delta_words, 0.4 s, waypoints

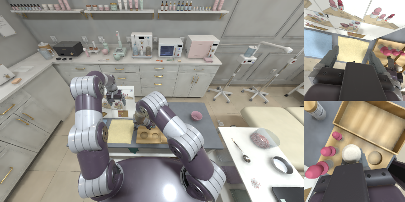R 9 731 398, 40 87 28, 59 0 -81, 25. L -263 600 508, 0 100 0, 100 0 0, 94. Base. Head 0 48. Camera 804, 0 75 67, 100 0 0

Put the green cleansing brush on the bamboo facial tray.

R right 2 close 10 L right 0 tipaway 0
